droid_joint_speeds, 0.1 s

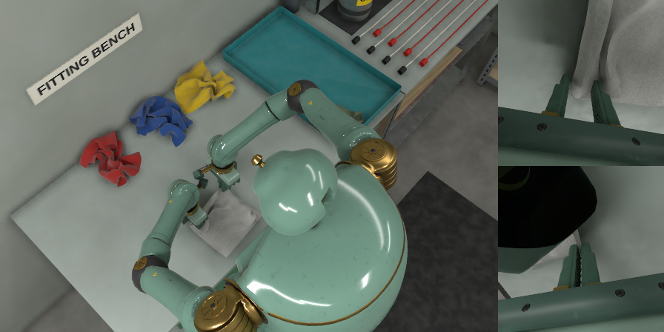R joints 80 22 -117 81 99 -60 -6, 466 -92 812, -3 7 -100, 100 -8 -4, 4. L joints 58 10 -88 68 84 -84 -5, 457 49 779, -3 -7 -100, -100 2 3, 29. Torso joints 394. Base. Camera -127 427 2330, 34 -36 -87, -73 -69 1

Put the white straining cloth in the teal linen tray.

[0.00, 0.00, 0.00, 0.00, 0.00, 0.00, 0.00, 0.95, -0.01, 0.01, -0.01, 0.03, -0.02, 0.00, 0.03, 0.76, 0.000, 0.000, 0.000, 0.00]
